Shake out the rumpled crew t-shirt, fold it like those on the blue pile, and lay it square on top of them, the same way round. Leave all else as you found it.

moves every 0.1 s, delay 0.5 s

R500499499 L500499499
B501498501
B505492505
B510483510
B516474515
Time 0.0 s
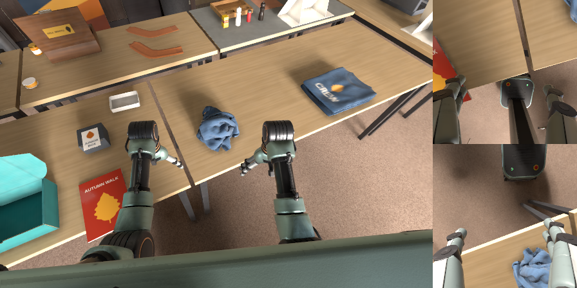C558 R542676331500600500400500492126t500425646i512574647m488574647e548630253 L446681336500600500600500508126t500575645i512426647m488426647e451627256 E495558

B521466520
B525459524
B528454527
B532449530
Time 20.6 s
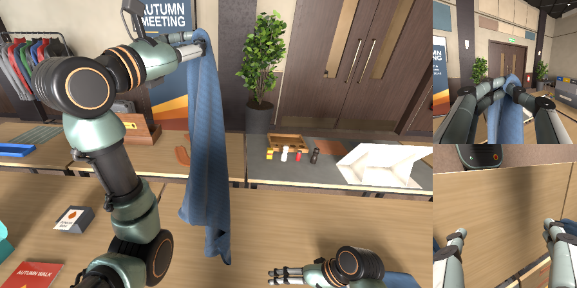C532 R557673323458588520413454519126t500425646i512574647m488574647e578638233 L489512360556487582583501444000t500509644i512492645m488493645e463598305 E506532

R497486504506504516500
R497486504507504516500
R497486505507505517500
R497486505507505517500
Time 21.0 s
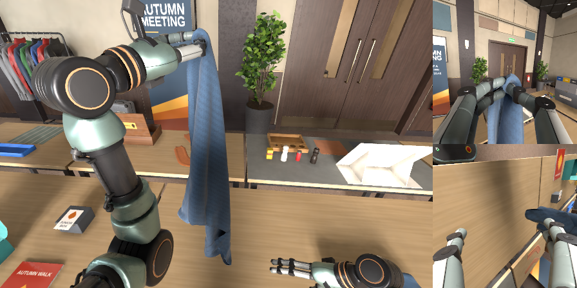C532 R556667325442576529426436520126t500425646i512574647m488574647e588635229 L489512360556487582583501444000t500509644i512492645m488493645e463598305 E506532

R496485505507505516500
R496486505506505516500
R496486505506505516500
R496486505506505516500
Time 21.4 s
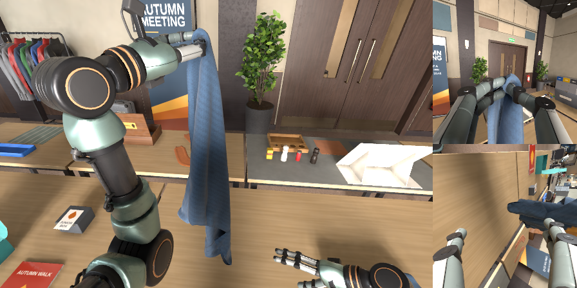C532 R555660328427555541447417517126t500425646i512574647m488574647e594633225 L489512360556487582583501444000t500509644i512492645m488493645e463598305 E506532

R496485505507505517500
R497487504506505515500
R498491502504503509500
R498496500502501504500
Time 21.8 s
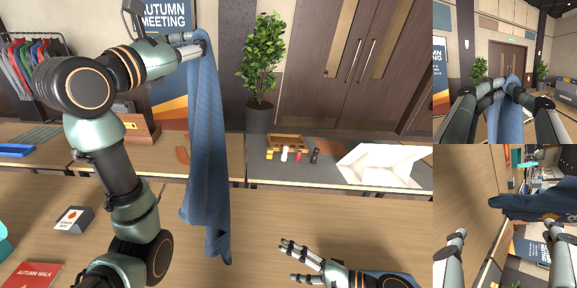C532 R553654331420532551470405511126t500425646i512574647m488574647e595632222 L489512360556487582583501444000t500509644i512492645m488493645e463598305 E506532

hold
hold
hold
hold
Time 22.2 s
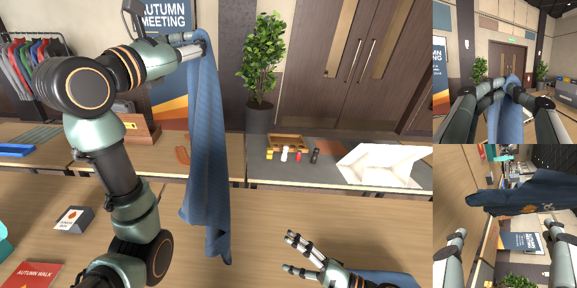C532 R553648334419508559493400504126t500425646i512574647m488574647e592634221 L489512360556487582583501444000t500509644i512492645m488493645e463598305 E506532

R499498498
R499498497
hold
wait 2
R500487501498501503500 L501499498504500506500
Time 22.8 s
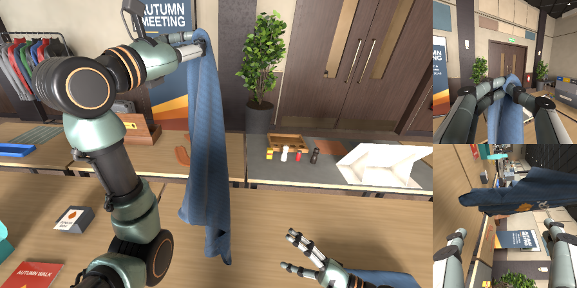C532 R552647334420504560497400503126t500425646i512574647m488574647e591634221 L489512360556487582583501444000t500509644i512492645m488493645e463598305 E506532

R501475503495501506500t500501500 L503500498509500512500
R502470503494501507500t500504501i500497501m500497501 L504500498511500515500
R502470503494501508500t500501500i500499500m500499500 L504500498512500516500
R502471503494502508500t500503501i500497501m500497501 L504500498512499516500
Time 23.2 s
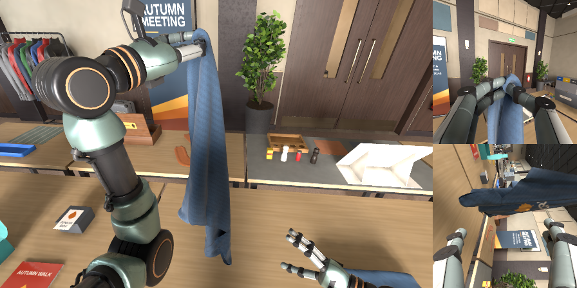C532 R552647334420504560497400503126t500425646i512574647m488574647e591634220 L489512360556487582583501444000t500509644i512492645m488493645e463598305 E506532

R502472503494502507500t500500499i500499499m500499499 L503500498512499515500
R501472503494502507500t500503501i500498501m500499501 L503500498511500515500
R501472503494501508500t500500499i500500499m500500499 L503500498511500516500m500517492
R500472503494501508500 L503500498511500516500
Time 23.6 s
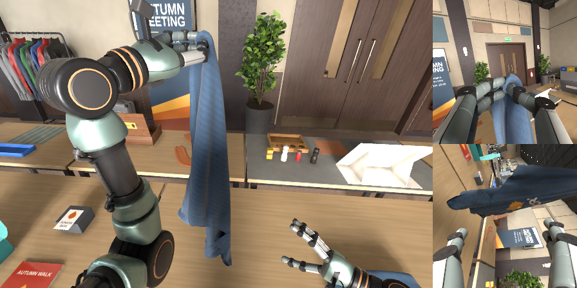C532 R553637335420502560505401510126t500427646i512573647m488573647e594633220 L491512360558487580581521445000t500509644i512492645m488493645e464598305 E506532

R500472503495502508500i500501499m500501499 L503500498511500515500
R500473502495502508500i500500499m500500499 L504500498512500515500i500517491
R500474501494502507500t500501500i500499500m500499500 L504500497512500515500
R500474501494501507500 L503501497511500515500
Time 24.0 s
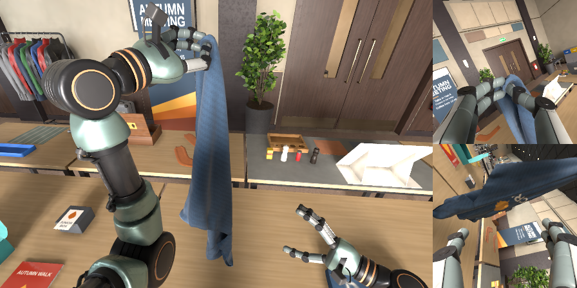C532 R554626337422499562516403519125t500429646i512571647m488571647e599630221 L492513360561487579573548452000t500509644i512492645m488493645e464599304 E506532

R500474502494501507500i500498501m500499501 L503501498511499515500
R500474502494502508500i500499500m500499500 L503500499511499515500
R499474501495502508500 L503500498511500515500
R499475500495502508500t500504501i500497501m500497501 L503500498511500516500
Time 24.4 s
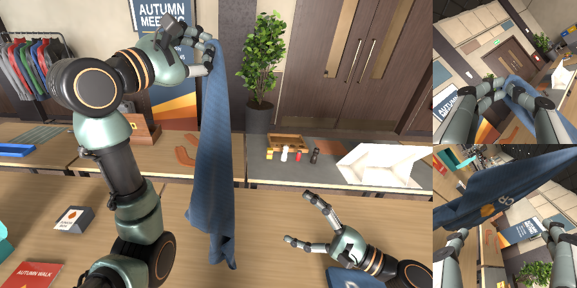C532 R555614339424496564528408526125t500429645i512571646m488571646e603628222 L495513360563488577559571462000t500508644i512492645m488495645e464598304 E506532

R499476500494501507500t500501500i500499500m500499500 L502501498511500516500
R499476500494501507500t500503501i500497501m500497501 L503501498512500515500
R499476500494502507500t500500499i500500499m500499500 L503500498512499515500
R499476499494502508500t500502500i500498500m500499500 L503500498511499515500
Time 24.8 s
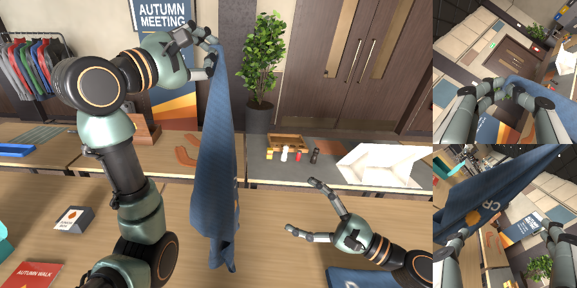C532 R555605340425494566537413533123t500430645i512569647m488570647e607625224 L496514360565490576544586474000t500508644i512493645m488495645e466598304 E506532

R499477498495501508500t500500499i500500499m500499499 L503500497511500515500
R499478499495500507500t500503501i500498501m500498500 L503501498512501514500t500478487
R498478499494498506500t500501500i500499500m500499500 L503501498513502512500
R497478499494497506500t500503501i500497501m500499501 L502501499514502511500i500517492
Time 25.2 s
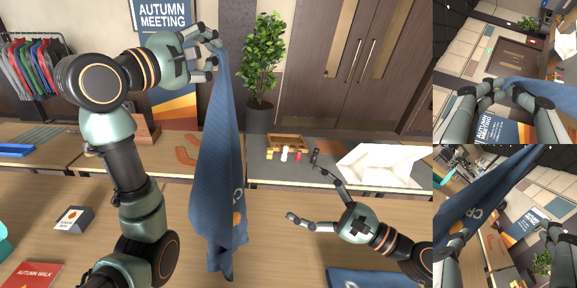C532 R555594341428492569548422541118t500432646i512567647m488567647e611621225 L499515359567493574520598492000t500508644i512493645m488495645e466597304 E506532

R497478499494497506500t500501500i500499500m500499500 L502501499513502511500
R496478499494497506500t500503500i500498500m500497500 L502501498513502511500
R495478498494497506500t500501499i500499499m500499499 L503501497514503511500
R494478498494497507500t500502500i500499500m500499500 L503501498514503512500
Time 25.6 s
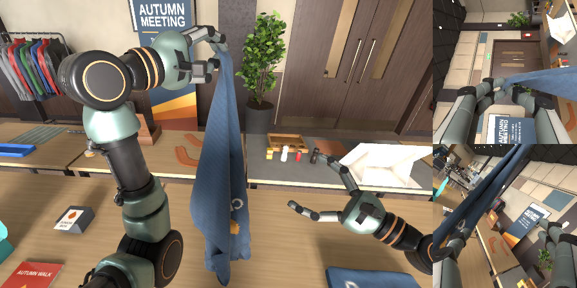C532 R555584341429490570556432547115t500434646i512566647m488566647e615618227 L501516359569494573498600509000t500508644i512493645m488495645e468596304 E506532

R494479499494497506500t500507501i500494501m500495501 L502501498514502511500
R493480499494497506500t500501500i500499500m500499500 L502501498513502511500
R493480499494497506500t500504501i500496501m500496501 L502501498513502511500
R492480499494497506500t500498499i500501499m500501499 L503501498513502511500
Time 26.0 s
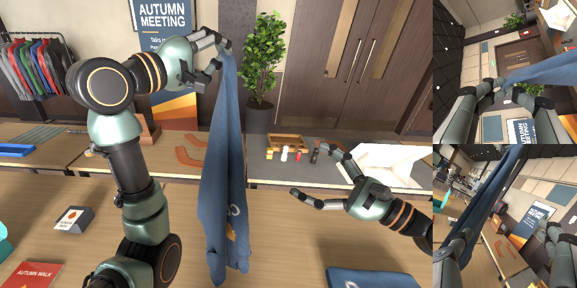C532 R554576341427490568559441555110t500437646i512563647m488563647e618614232 L502517359572492569483594529000t500508644i512493645m488495644e467598303 E506532

R491480499494497506500t500504500i500497500m500497500 L503502499514502511500
R491480499494497507500t500499499i500502499m500502499 L502501498514503512500
R491481499494497506500t500505500i500497500m500497500 L502501498513503512500t500478487
R490481499493497506500t500498499i500500499m500499499 L502501498513503511500
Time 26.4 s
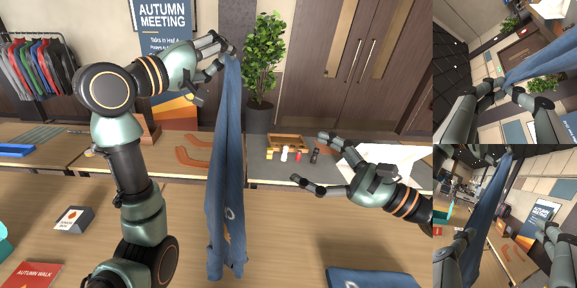C532 R552568342425489566561451562103t500441646i512560648m488561648e617614237 L504518359575491565471584545000t500508644i512493645m488495644e466600303 E506532

R489481499494497506500t500502500i500498500m500498500 L502501498514502511500
R489482499494497506500t500498500 L502501498514502511500
R489482499494497506500t500503500i500497500m500498500 L503501498514502512500
R489483498494497506500t500501500i500499500 L503502499513502511500
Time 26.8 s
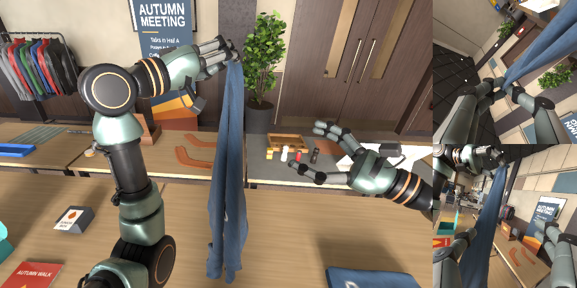C532 R549559342423488563563465570101t500441646i512559647m488560647e614615245 L506519358579492560458565564000t500508644i512493645m488495644e464600303 E506532

R489483498494497506500t500503500i500497500m500497500 L503501498513502511500
R488483498494497506500t500501500i500499500 L502501498514503511500
R488483499494497506500t500503500i500497500m500497500 L502501498514503511500
R488483499494497506500t500501500i500499500m500499500 L502501498513502511500
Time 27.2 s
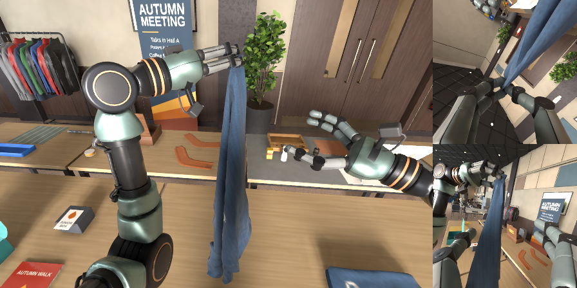C532 R545552342422487561562476575099t500442646i512558647m488558647e609617253 L508519358582493556452546575000t500508644i512493645m488495645e463600304 E506532

R488484499494498506500t500503500i500497500m500497500 L503501498512502511500
R492490498496499504500t500498500i500499500m500499500 L502500498508501507500
Rt500499500i500501500m500500499
Ri500501500m500501500
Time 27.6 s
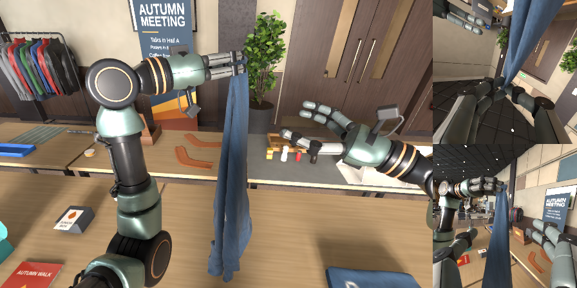C532 R540545342420485558560490580094t500444646i512555647m488555647e602617262 L510521358585497552449519584000t500508644i512493645m488495645e462599305 E506532

hold
hold
hold
L498499499
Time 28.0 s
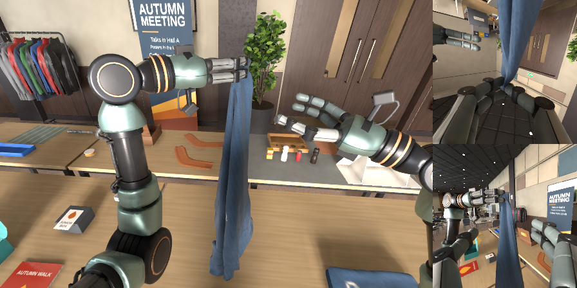C532 R537540342420484557558500581091t500445646i512553647m488553647e596617269 L511522358587500550450500587000t500508644i512493645m488495645e463597305 E506532

hold
L498499498
hold
hold
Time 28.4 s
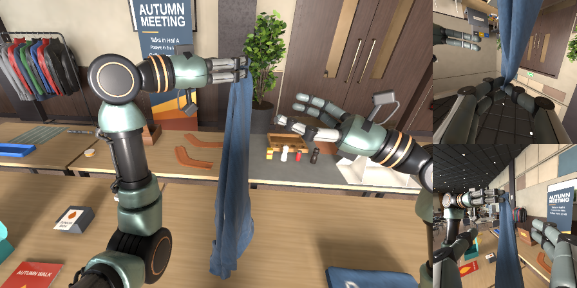C532 R537540342420484557558500581093t500445646i512554647m488554647e595617269 L511522358587500550450500587000t500508644i512493645m488495645e462597306 E506532

hold
hold
hold
hold
hold
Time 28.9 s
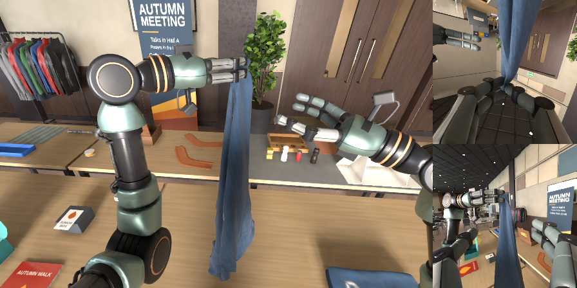C532 R537540342420484557558500581093t500445646i512554647m488554647e595617269 L511522358587500550450500587000t500508644i512493645m488495645e462597305 E506532

hold
hold
hold
hold
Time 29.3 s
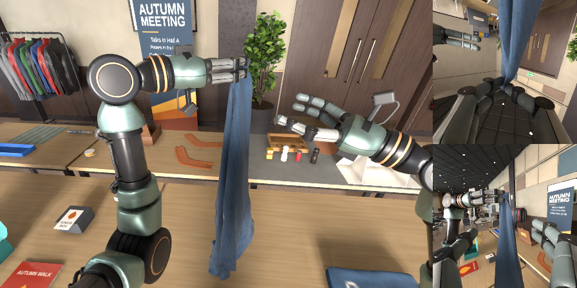C532 R537540342420484557558500581093t500445646i512554647m488554647e596617269 L511522358587500550450500587000t500508644i512493645m488495645e462597305 E506532

hold
R487496506t500501500
R476493513
R470492517t500505500i500497500m500497500
R470492517t500503500 L496499500
R472492515t500503500m500497500
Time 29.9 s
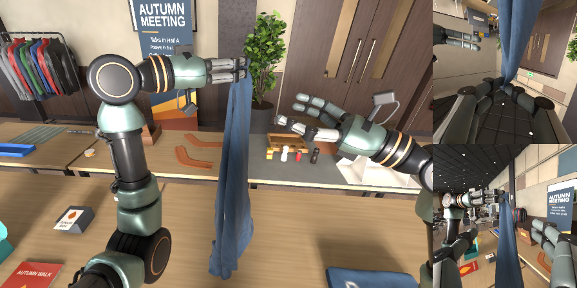C532 R537540342420484557558500581093t500445646i512554647m488554647e595617269 L511522358587500550450500587000t500508644i512493645m488495645e462597305 E506532

R475492514t500508500i500493500m500493500
R478493512500500500500t500499500i500499500m500499500
R481494510t500504500i500495500m500494500
R483495509t500498500i500501500m500501500
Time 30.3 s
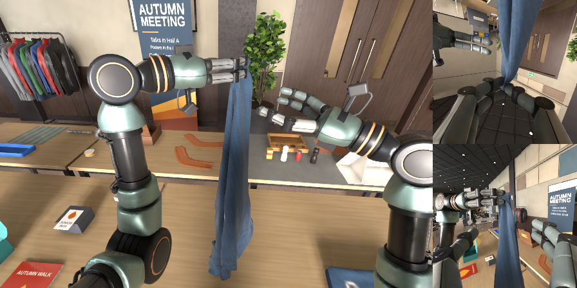C532 R529538347420483557558500582091t500446646i512554647m488554647e579618277 L511522358586500550450500586000t500508644i512493645m488495645e462597306 E506532

R486495508t500501500i500497500m500497500
R490496505i500499500m500501500
R494498503i500499500m500499500
Ri500501500m500501500
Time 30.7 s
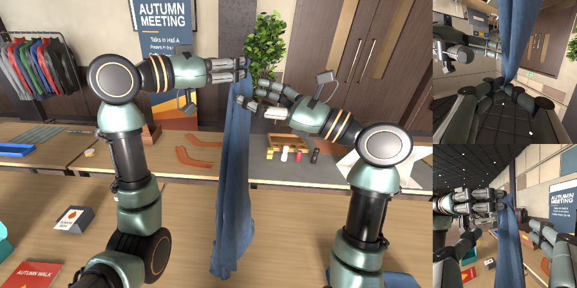C532 R519535354419483557558500582080t500452646i512548647m488549647e561615284 L511522358586500550450500586000t500508644i512493645m488495645e462597305 E506532

hold
hold
R500499498i500499500m500499500
R499499498t500508500i500494500m500494500
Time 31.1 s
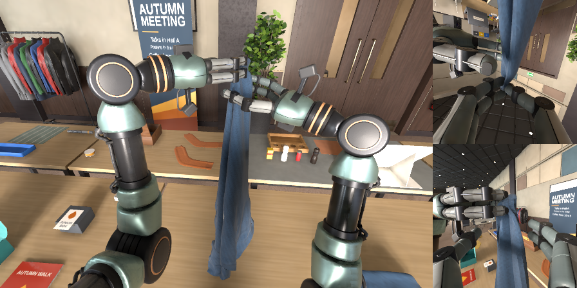C532 R513534358419483557558500582079t500451646i512547647m488547647e552612286 L511522358586500550450500586000t500508644i512493645m488495645e462597305 E506532

Rt500503500i500497500m500497500
Rt500506500i500495500m500495500
Rt500516498i500487499m500487499
Rt500503500i500497500m500496500
Rt500510498i500491499m500490499
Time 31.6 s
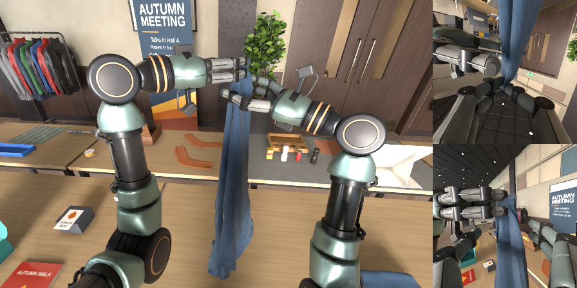C532 R512534359420483557558500582079t500451646i512548647m488548647e551612286 L511522358587500550450500587000t500508644i512493645m488495645e462597305 E506532

Rt500495500i500502500m500502500
hold
hold
hold
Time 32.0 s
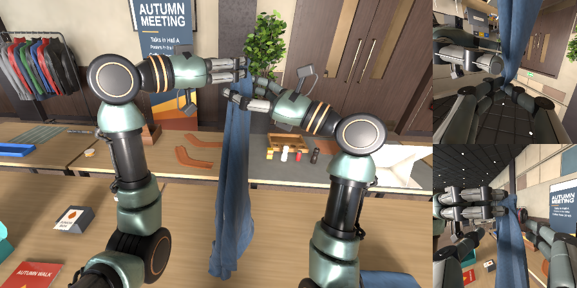C532 R512534358420483557558500582064t500460646i512541647m488541646e551612286 L511522358587500550450500587000t500508644i512493645m488495645e462597305 E506532

hold
Rt500502500i500498500m500498500
Rt500510499i500493499m500493499
Rt500503500i500498500m500498500
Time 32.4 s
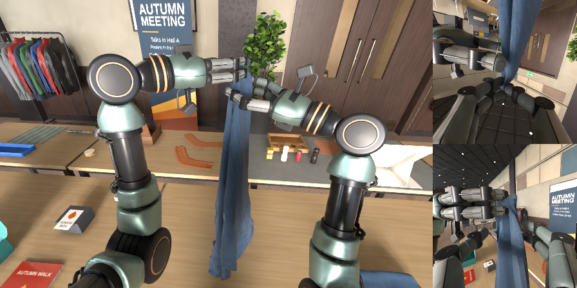C532 R512534358420483557558500582057t500463645i512537646m488537646e551612286 L511522358587500550450500587000t500508644i512493645m488495645e462597305 E506532

Rt500511498i500492499m500492499
Rt500502501i500498501m500498501
Rt500502501i500496501m500496501
Rt500506500i500495500m500495500
Rt500500501i500498500m500498500
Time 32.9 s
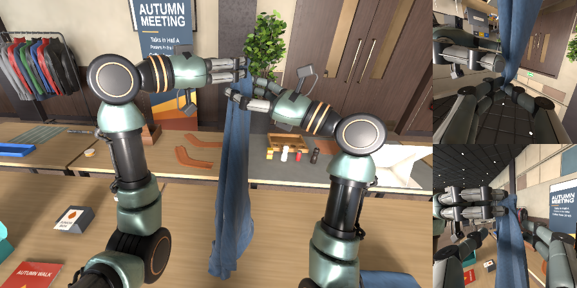C532 R512534358420483557558500582056t500463645i512536646m488536646e551612286 L511522358587500550450500587000t500508644i512493645m488495645e462597305 E506532

Rt500507499i500495499m500495499
Rt500501500i500497500m500498500
Rt500506499i500496500m500496500
Rt500512496i500491498m500491498
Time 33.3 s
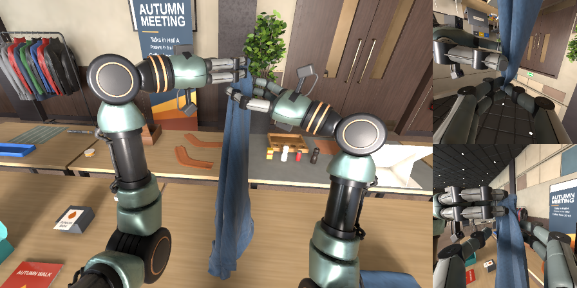C532 R512534358420483557558500582045t500469645i512531647m488531647e551612286 L511522358587500550450500587000t500508644i512493645m488495645e462597305 E506532

Rt500503501i500496501m500496501
Ri500497501m500497501
Rt500502500i500497500m500497500
Rt500512496i500490497m500490497
Rt500521492i500484495m500484495
Rt500520491i500484494m500485494
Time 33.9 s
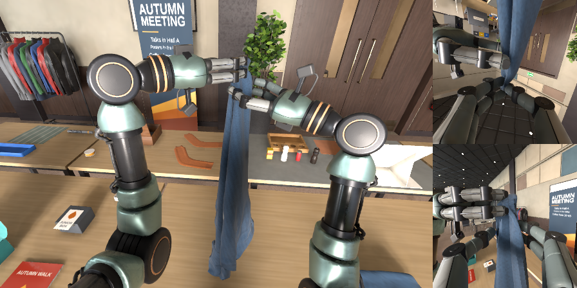C532 R512534358420483557558500582029t500478644i512524646m488524646e551612286 L511522358587500550450500587000t500508644i512493645m488495645e462597305 E506532

Rt500517492i500484494m500486495
Rt500516492i500485494m500487495
Rm500486495
Ri500485494
